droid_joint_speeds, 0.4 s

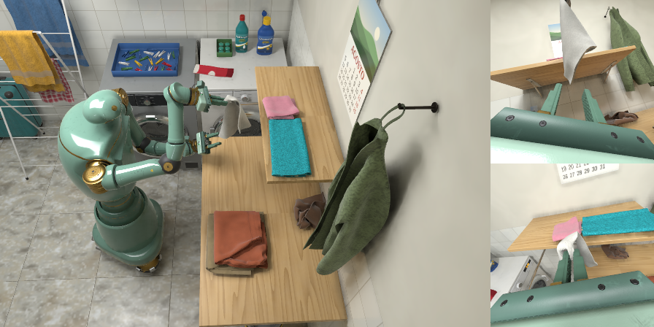R joints 108 -1 -34 81 67 -125 77, 622 -27 1375, 91 16 -37, 17 -99 0, 7. L joints 22 -7 -23 100 27 16 -71, 590 41 1064, 79 -20 58, 7 -91 -41, 39. Torso joints 271. Base. Camera 609 -1165 2450, 6 60 -80, 100 -6 3

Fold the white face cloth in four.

[0.00, 0.00, 0.00, 0.00, 0.00, 0.00, 0.00, 0.94, 0.25, -0.11, 0.08, -0.20, 0.02, -0.10, 0.03, 0.67, 0.000, 0.000, 0.000, 0.000]
